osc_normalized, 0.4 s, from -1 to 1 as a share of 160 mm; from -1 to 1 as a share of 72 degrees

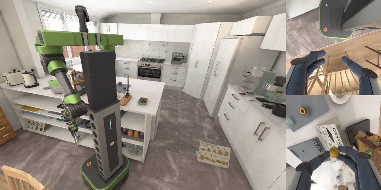R 728 -436 1243, 23 5 -97, -12 99 2, 16, tips 0 -16 144, 12 19 146, -12 15 146. L 37 219 840, 0 0 -100, -100 0 0, 40, tips 0 29 145, 12 -28 146, -12 -28 146. Base. Camera -902 491 1675, 55 -71 -44, -78 -62 4

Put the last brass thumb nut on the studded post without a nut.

[0.052, 0.070, 0.020, -0.002, 0.002, 0.021, 0.98, 0.000, 0.000, 0.000, 0.000, 0.000, 0.000, 0.000, 0.000, 0.000, 0.000, 0.000, 0.000, 0.000, 0.000, 0.000, 0.37, 0.000, 0.000, 0.000, 0.000, 0.000, 0.000, 0.000, 0.000, 0.000, 0.000, 0.000, 0.000]
